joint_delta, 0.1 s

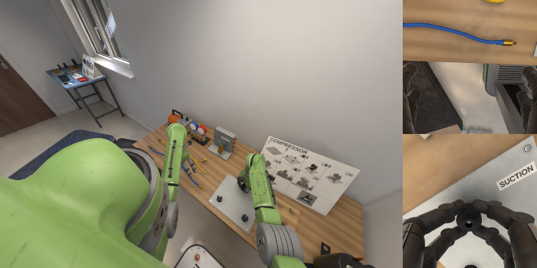R joints -31 23 31 36 145 109 -64, 536 71 44, 0 0 -100, -51 -86 0, 6, tips 18 -13 146, 18 10 145, -18 10 145, -18 -11 145. L joints 34 -41 90 63 60 -147 115, 360 389 181, 0 0 -100, 0 -100 0, 126, tips 18 74 147, 18 -74 147, -18 -74 147, -18 74 147. Torso joints 780. Base. Camera 98 52 825, 57 44 -69, 61 -79 0

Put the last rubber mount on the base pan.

R499514468493518462520494t499503499i501495498m501495498r501506498 B500500500
